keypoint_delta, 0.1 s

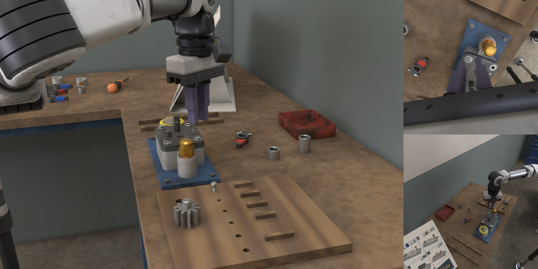R -16 263 786, 0 100 0, -69 0 -73, 18. Base. Camera 383, -1 36 93, 100 3 0

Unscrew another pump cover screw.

R499512511512499488486499510 B500500500
